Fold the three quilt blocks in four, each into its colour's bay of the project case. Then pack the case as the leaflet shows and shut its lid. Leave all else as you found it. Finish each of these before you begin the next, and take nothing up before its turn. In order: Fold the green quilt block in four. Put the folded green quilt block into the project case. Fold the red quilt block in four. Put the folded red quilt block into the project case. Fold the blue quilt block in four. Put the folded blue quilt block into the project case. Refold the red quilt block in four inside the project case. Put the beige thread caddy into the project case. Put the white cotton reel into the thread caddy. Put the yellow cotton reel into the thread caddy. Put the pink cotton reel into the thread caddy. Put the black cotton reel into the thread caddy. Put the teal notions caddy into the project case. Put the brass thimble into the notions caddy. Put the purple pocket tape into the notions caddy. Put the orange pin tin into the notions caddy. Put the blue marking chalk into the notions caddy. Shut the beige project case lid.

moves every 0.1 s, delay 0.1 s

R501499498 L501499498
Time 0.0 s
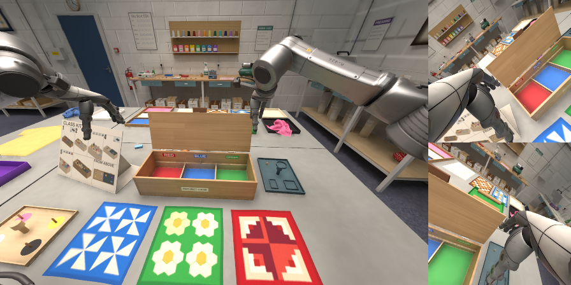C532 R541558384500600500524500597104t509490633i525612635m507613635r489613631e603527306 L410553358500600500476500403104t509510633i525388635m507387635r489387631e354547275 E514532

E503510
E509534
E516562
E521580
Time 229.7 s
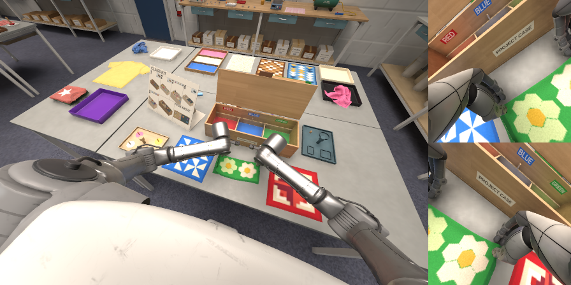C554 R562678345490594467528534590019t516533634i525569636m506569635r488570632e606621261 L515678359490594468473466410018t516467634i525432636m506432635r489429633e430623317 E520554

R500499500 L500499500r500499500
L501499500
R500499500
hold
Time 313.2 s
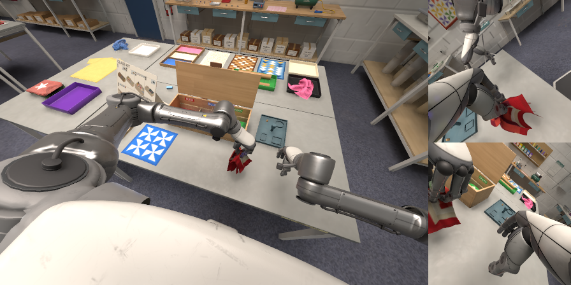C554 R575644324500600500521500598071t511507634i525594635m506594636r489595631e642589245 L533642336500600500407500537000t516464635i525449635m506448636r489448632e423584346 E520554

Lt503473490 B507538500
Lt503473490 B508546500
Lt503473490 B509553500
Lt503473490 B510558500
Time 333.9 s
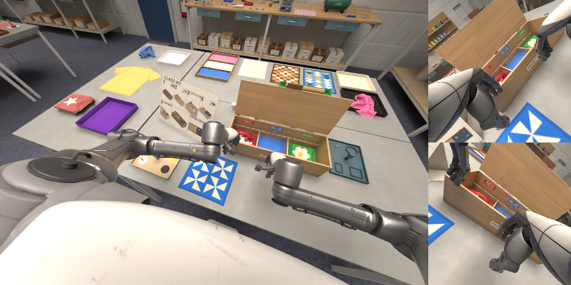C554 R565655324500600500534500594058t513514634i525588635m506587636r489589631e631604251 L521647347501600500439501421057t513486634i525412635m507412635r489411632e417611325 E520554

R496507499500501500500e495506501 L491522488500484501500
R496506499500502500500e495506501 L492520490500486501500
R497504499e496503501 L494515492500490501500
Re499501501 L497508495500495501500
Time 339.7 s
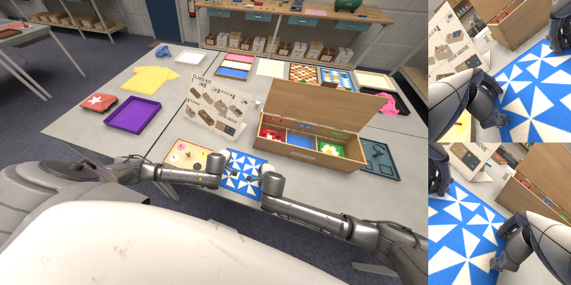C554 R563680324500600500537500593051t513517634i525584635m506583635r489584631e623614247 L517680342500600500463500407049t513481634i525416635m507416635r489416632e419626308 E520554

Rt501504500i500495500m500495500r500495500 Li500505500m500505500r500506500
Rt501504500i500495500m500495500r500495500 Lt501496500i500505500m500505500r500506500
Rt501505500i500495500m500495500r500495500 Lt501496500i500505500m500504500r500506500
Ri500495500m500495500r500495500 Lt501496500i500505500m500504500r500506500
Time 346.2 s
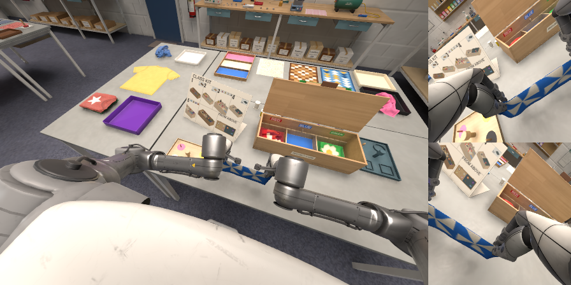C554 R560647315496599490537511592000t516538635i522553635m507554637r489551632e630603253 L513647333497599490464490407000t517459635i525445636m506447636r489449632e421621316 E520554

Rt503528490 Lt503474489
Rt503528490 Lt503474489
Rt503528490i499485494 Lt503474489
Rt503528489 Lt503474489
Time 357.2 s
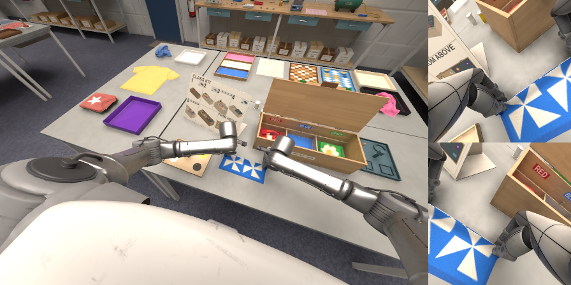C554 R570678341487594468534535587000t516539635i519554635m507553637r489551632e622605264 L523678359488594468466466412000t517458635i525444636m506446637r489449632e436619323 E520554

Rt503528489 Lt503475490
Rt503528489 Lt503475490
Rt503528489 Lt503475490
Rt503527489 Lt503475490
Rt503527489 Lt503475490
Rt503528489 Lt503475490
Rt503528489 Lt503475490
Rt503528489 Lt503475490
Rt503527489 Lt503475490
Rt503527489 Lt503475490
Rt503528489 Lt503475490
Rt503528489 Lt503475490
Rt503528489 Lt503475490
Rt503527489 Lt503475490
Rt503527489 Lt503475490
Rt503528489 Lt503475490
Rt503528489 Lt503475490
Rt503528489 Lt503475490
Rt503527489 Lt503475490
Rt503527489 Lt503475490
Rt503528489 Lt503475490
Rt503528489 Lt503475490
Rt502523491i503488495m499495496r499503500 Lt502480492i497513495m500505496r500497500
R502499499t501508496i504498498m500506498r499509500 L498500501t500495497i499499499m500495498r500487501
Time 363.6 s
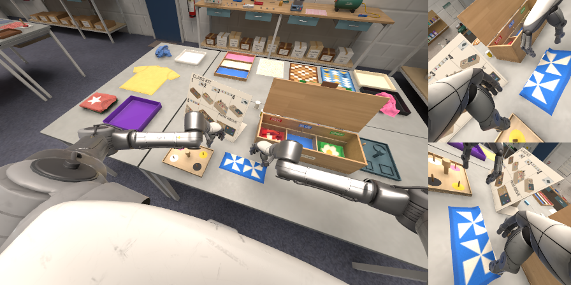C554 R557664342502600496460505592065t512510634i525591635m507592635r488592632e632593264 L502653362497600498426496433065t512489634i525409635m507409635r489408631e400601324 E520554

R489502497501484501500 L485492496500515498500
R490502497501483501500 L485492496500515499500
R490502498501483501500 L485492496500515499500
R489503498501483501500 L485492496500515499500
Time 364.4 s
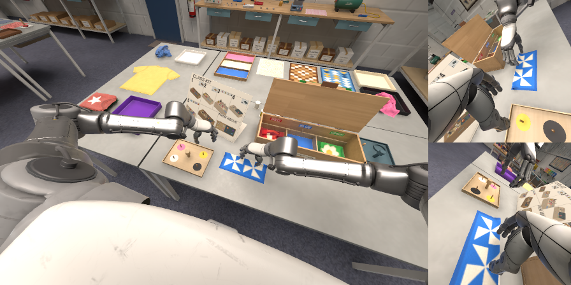C554 R548667341501600499420502560065t512510634i525591635m507592635r488592632e631581275 L490647359500600500404500473065t512489634i525409635m507409635r489408631e385578325 E520554

R492508498501486502500 L489493496500516500500
R494514498500488502500 L490493496500517500500
R494518499500490501500 L491494497499516500500
R495518499500492500500 L493494497499513500500
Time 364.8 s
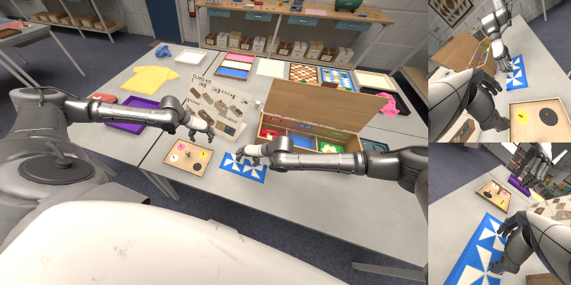C554 R544672341499600500410499544065t512510634i525591635m507592635r488592632e626574284 L485645358501600501400501496065t512489634i525409635m507409635r489408631e383567327 E520554

R497513499500494501500 L496495497499510500500
R499506499500497501500 L498497498500506501500
R500501498501499500500
R500499498
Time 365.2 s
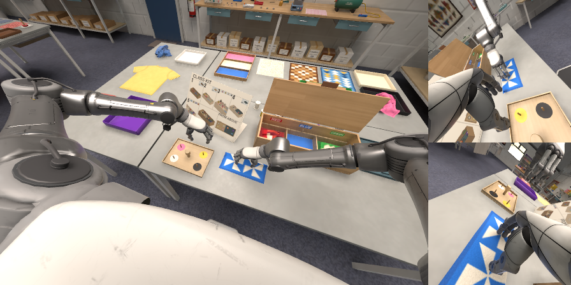C554 R543677341498600500407498537065t512510634i525591635m507592635r488592632e621572290 L483643357501600500400501509065t512489634i525409635m507409635r489408631e383561328 E520554

R500499498500500500500
L500499498
hold
R500500498
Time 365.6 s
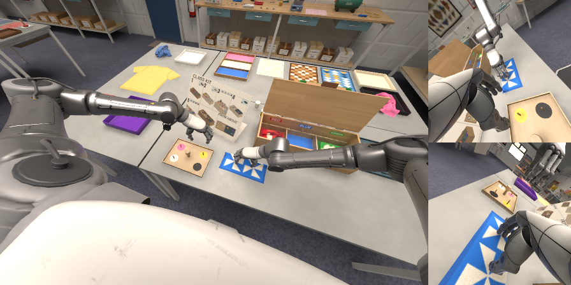C554 R543677341498600501407498536065t512510634i525591635m507592635r488592632e621572290 L483643357500600500400500509065t512489634i525409635m507409635r489408631e383561329 E520554

R500503498
R500505498
R499507498
R499507498500500499500
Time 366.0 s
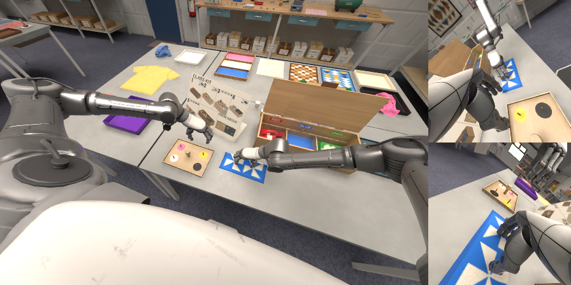C554 R543679341498600501407498536065t512510634i525591635m507592635r488592632e621573290 L483643357500600500400500509065t512489634i525409635m507409635r489408631e383561329 E520554

hold
R501501498
hold
hold
Rt501504500i500496500m500497500r500497500
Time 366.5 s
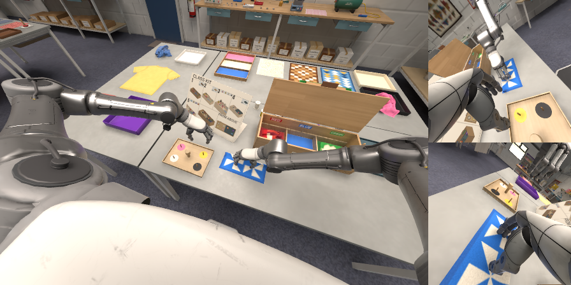C554 R543680341499600501407499536066t512510634i525591635m507592635r488592632e620574290 L483643357500600500400500509065t512489634i525409635m507409635r489408631e383561329 E520554

Rt501505500i500495500m500495500r500495500
Rt501505500i500495500
Rt501505500i500495500m500495500r500495500
Rt501505500i500495500m500495500r500495500
Ri500495500m500495500r500495500
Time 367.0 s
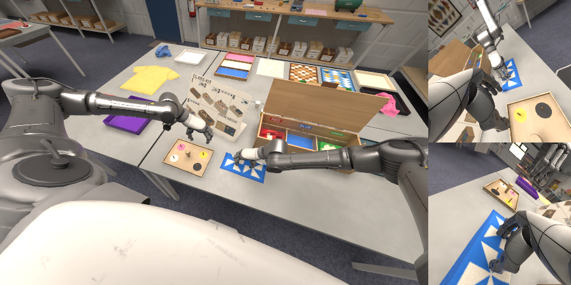C554 R543680341499600501407499536058t512513634i525586635m507587635r488587632e620574290 L483643357500600500400500509065t512489634i525409635m507409635r489408631e383561329 E520554

Rt501505500i500495500m500495500r500495500
Ri500495500m500496500r500495500
Rt501505500i500495500m500496500r500495500
Rt501505500i500495500m500496500r500494500
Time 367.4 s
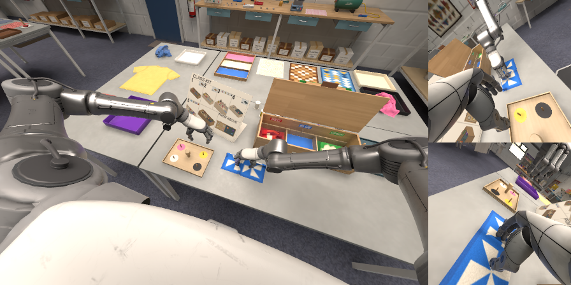C554 R543680341499600501407499536049t513516634i525581635m507581635r488580632e620574290 L483643357500600500400500509065t512489634i525409635m507409635r489408631e383561329 E520554

Rt501505500i500495500m500496500r500494500
Rt501505500i500494500m500496500r500494500
Rt501505500i500494500m500496500r500494500
Rt501505500i500494500m500496500r500494500
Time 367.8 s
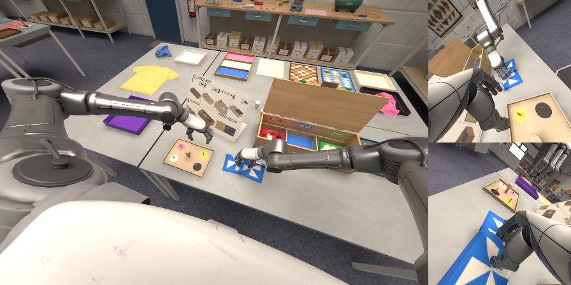C554 R543680341499600501407499536040t514520634i525576636m507576635r488573632e620574290 L483643357500600500400500509065t512489634i525409635m507409635r489408631e383561329 E520554

Rt501505500i500494499m500496500r500494500
Rt501505500i500494499m500496500r500494500
Rt501505500i500495500m500496500r500494500
Rt501505500i500496500m500496500r500494500
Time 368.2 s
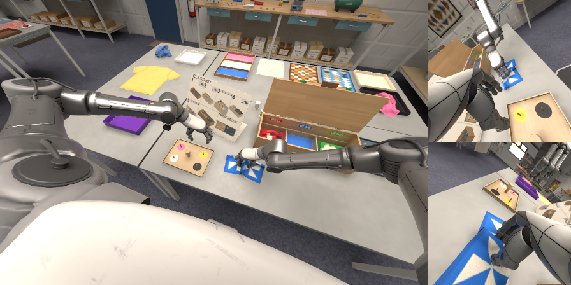C554 R543680341499600501407499536030t514524634i525569635m507570635r488565632e620574290 L483643357500600500400500509065t512489634i525409635m507409635r489408631e383561329 E520554

Rt501506500i500496500m500496500r500494500
Rt501506500i499495500m500496500r500494499
Rt501506500i499495500m500496500r500494499
Rt501507500i500495500m500496500r500494500
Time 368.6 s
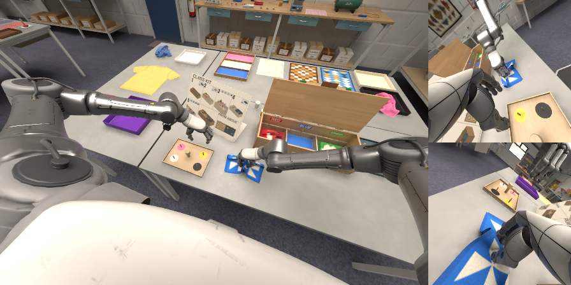C554 R543680341500600501407500536020t515528634i525564635m507565635r488558632e620574290 L483643357500600500400500509065t512489634i525409635m507409635r489408631e383561329 E520554

Rt501507500i500495500m500496500
Rt501507500i500494500m500496501
Rt501508500i500494500m500495501
Rt501508499i500493499m500495500
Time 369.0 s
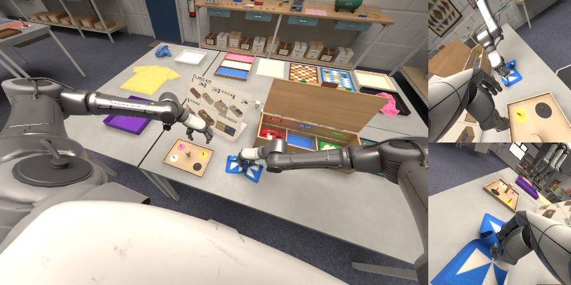C554 R543680341500600501407499536010t516534635i525559636m507560635r488553632e620574290 L483643357500600500400500509065t512489634i525409635m507409635r489408631e383561329 E520554

Rt501503499i500494498m500493499
Rm500493499
Rt501508498i499498499m500499499
Rt502517495i498494498m499498498
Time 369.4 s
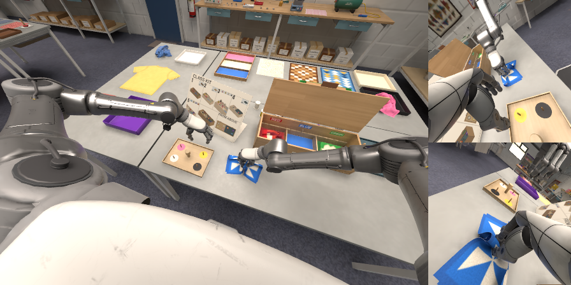C554 R543680341499600501407499536001t516536635i525553635m507554636r488552632e620574290 L483643357500600500400500509065t512489634i525409635m507409635r489408631e383561329 E520554

Rt503525492i497489496m499496497
Rt503526491i496487495
Rt503525491m500494497
Rt503526490i496487494m500493496
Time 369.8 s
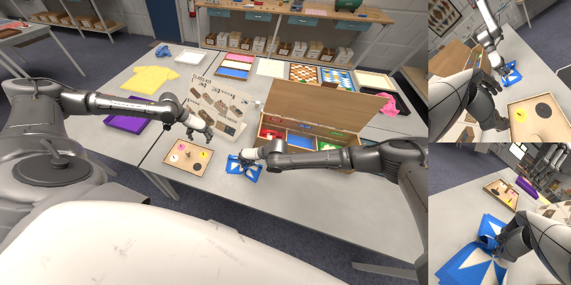C554 R543680341500600501407499536000t517539635i525553635m506555635r488552632e620574290 L483643357500600500400500509065t512489634i525409635m507409635r489408631e383561329 E520554

R500502498t503525490m500493497
Rt503525490
Rt503525491
Rt503525491
R500500497t503525490
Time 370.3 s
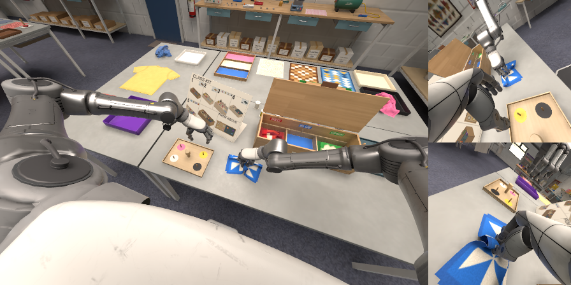C554 R543680341500600501407499536000t517540635i524554636m507555636r488552632e620574290 L483643357500600500400500509065t512489634i525409635m507409635r489408631e383561329 E520554

R500495497t503525490
R501488498t503525490
R501481499t503525490i497485494m499492496
R500478498t503525490
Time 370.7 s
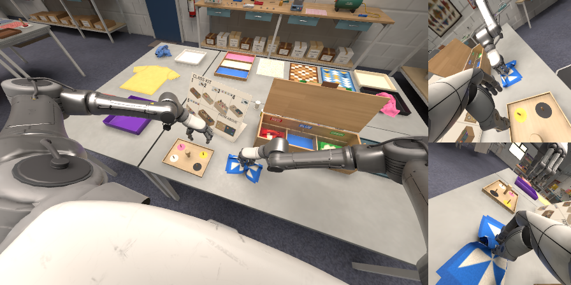C554 R543677341499600501407499537000t517540635i525554636m507556636r488552632e621573289 L483643357500600500400500509065t512489634i525409635m507409635r489408631e383561329 E520554

R500477498t503525490
R500479499t503525490i495486494
R500483498t503525490e499480507
R500488498t503525490e498485506
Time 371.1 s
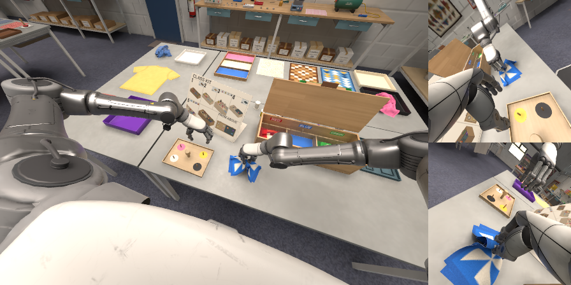C554 R543668341499600501407499537000t517540635i526553635m507556636r488552632e624567289 L483643357500600500400500509065t512489634i525409635m507409635r489408631e383561329 E520554

R500494498t503525490e498492504
Rt503525490e498496503
Rt503525490
Rt503525490
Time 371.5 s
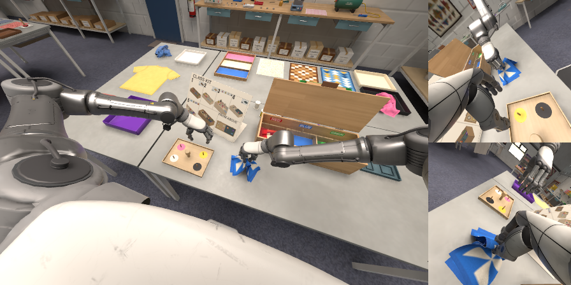C554 R543666341499600501407499537000t517540635i525553635m507556636r488552632e624563290 L483643357500600500400500509065t512489634i525409635m507409635r489408631e383561329 E520554

Rt503525490
Rt503525490
Rt503525490
Rt503525490
Rt503525490
Rt503525490
Rt503525490
Rt503525490
Rt503525490
Rt503525490
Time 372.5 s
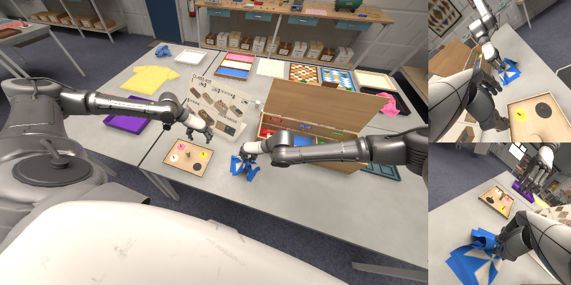C554 R543666341499600501407499536000t517540635i525553635m507556636r488552632e624563290 L483643357500600500400500509065t512489634i525409635m507409635r489408631e383561329 E520554

Rt503525490
Rt503525490
Rt503525490
Rt503525490
Rt503525490
Rt503525490
Rt503525490
Rt503525490
Rt503525490
Rt503525490
Rt503525490
Rt503525490
Rt503525490
Rt503525490
Rt503525490
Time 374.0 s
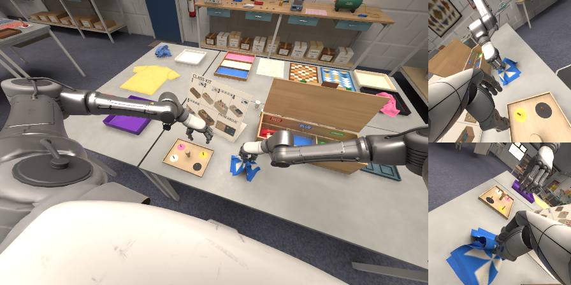C554 R543666341499600501407499536000t517540635i525553635m507556636r488552632e624563290 L483643357500600500400500509065t512489634i525409635m507409635r489408631e383561329 E520554

Rt503525490
Rt503525490
Rt503525490
Rt503525490
Rt503525490
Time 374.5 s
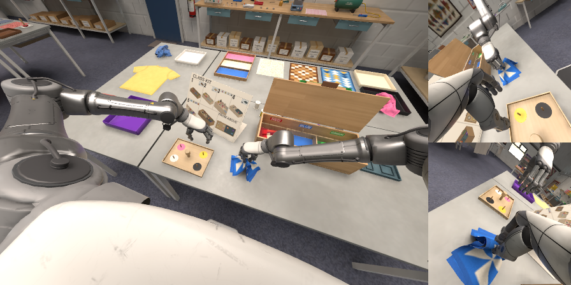C554 R543666341499600501407499537000t517540635i525553635m507556636r488552632e624563290 L483643357500600500400500509065t512489634i525409635m507409635r489408631e383561329 E520554

Rt503525490
Rt503525490
Rt503525490
Rt503525490
Rt503525490
Rt503525490
Rt503525490
Rt503525490
Rt503525490
Rt503525490
Rt503525490
Rt503525490
Rt503525490
Rt503525490
Rt503525490
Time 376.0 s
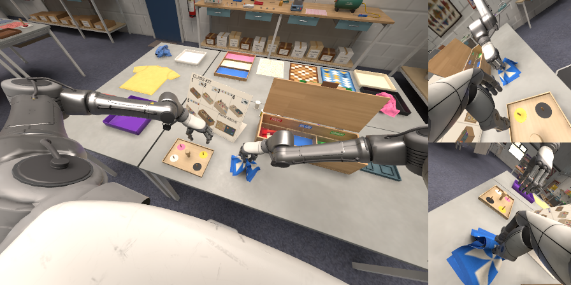C554 R543666341499600501407499536000t517540635i525553635m507556636r488552632e624563290 L483643357500600500400500509065t512489634i525409635m507409635r489408631e383561329 E520554

Rt503525490
Rt503525490
Rt503525490
Rt503525490
Rt503525490
Rt503525490
Rt503525490
Rt503525490
Rt503525490
Rt503525490
Rt503525490
Rt503525490
Rt503525490
Rt503525490
Rt503525490
Rt503525490
Rt503525490
Rt503525490
Rt503525490
Rt503525490
Rt503525490
R500495498t503525490
R500490498t503525490
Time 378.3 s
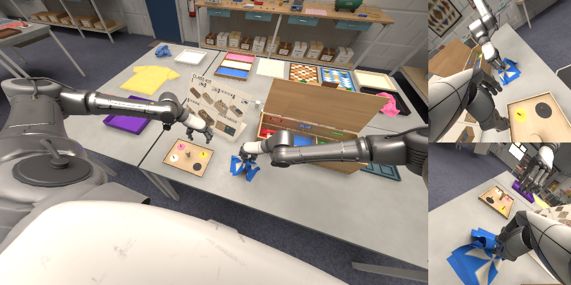C554 R543666341499600501407499537000t517540635i525553635m507556636r488552632e624563290 L483643357500600500400500509065t512489634i525409635m507409635r489408631e383561329 E520554

R501484499t503525490
R502480499t503525490
R501478499500499500500t503525490
R501478498t503525490
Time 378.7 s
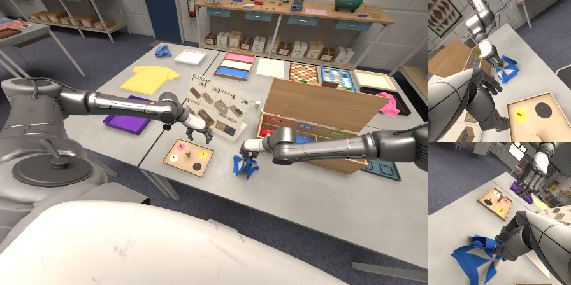C554 R543660341499600501407499536000t517540635i525553635m507556636r488552632e625558290 L483643357500600500400500509065t512489634i525409635m507409635r489408631e383561329 E520554

R500478498t503525490
R501478498499500499500t503525490
R501478498t503525490
R501478498500499500500t503525490
